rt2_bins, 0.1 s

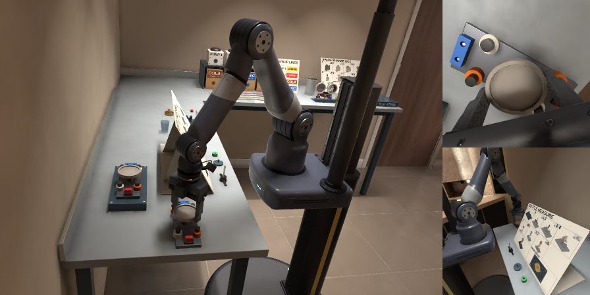R 434 171 54, 0 -1 -100, -72 69 0, 78. Base. Camera 554 989 676, -22 -88 -43, -98 19 11

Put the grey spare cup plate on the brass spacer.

0 128 128 128 128 128 126 97 128 128 128
